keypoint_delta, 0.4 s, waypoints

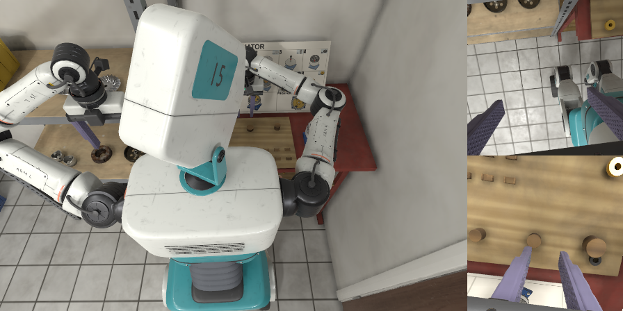R 28 799 733, 0 100 -1, -100 0 1, 42. L -326 581 433, 0 100 0, 100 0 4, 128. Base. Camera 912, -2 83 55, 100 2 0

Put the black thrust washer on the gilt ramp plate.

R390555522496501524504501480 L500500500500500500500501500 B500500500
